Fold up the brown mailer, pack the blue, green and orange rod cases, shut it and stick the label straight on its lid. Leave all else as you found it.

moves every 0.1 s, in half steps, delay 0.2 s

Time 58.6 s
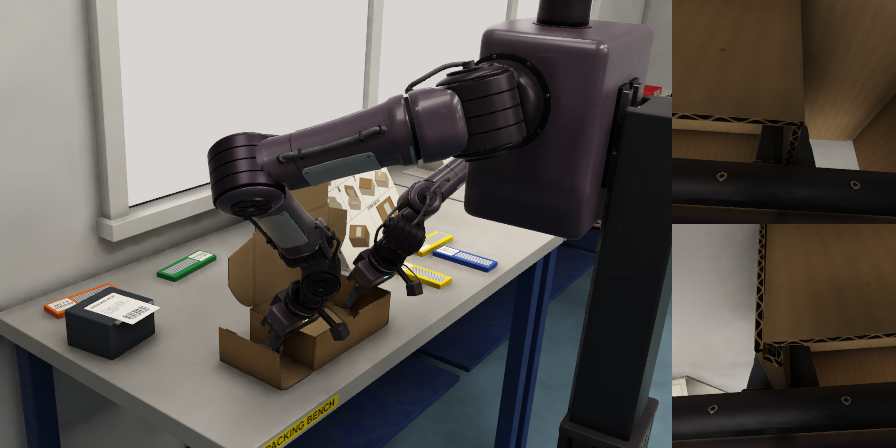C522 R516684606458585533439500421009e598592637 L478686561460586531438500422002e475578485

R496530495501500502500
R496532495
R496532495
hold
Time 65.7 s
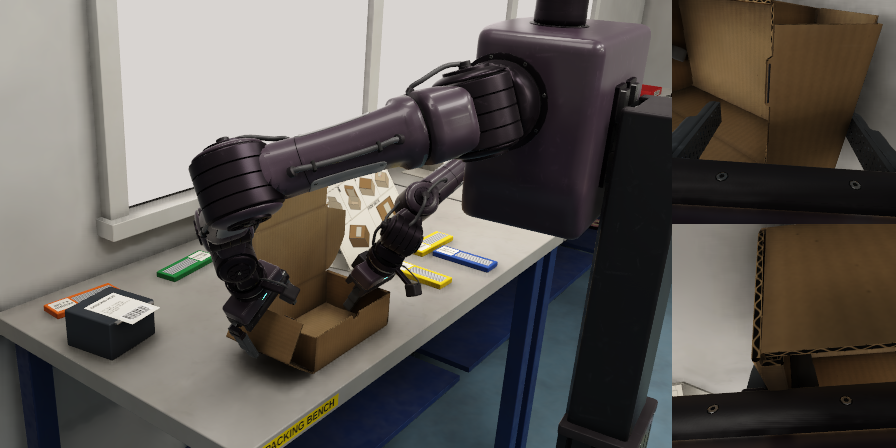C522 R516685606459586531440500420009e598593637 L480669555527582551451557434110e477572456

L515474517531494485500
L511480515529494486460
L506498508526492488460
L501514502522492489460
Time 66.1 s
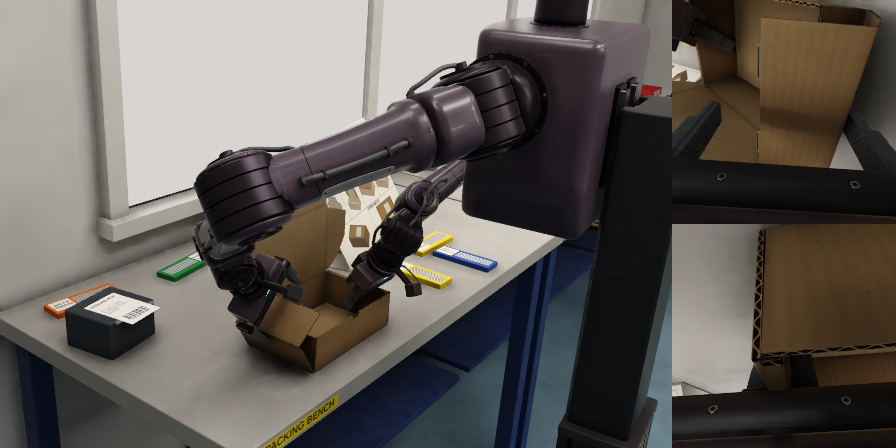C522 R516685606460586531439500420009e598593637 L483663559532565569460575447110e480575450

L500514500512496493500
L501506502504500499460
L502500503502500499472
hold
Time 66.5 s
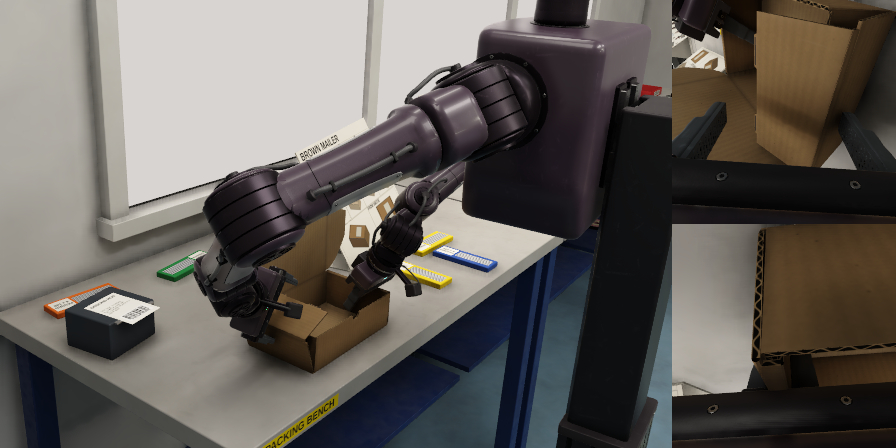C522 R516685606459586531439500420009e598593637 L483664559533554578467584456086e482579449

L502500499
hold
hold
hold
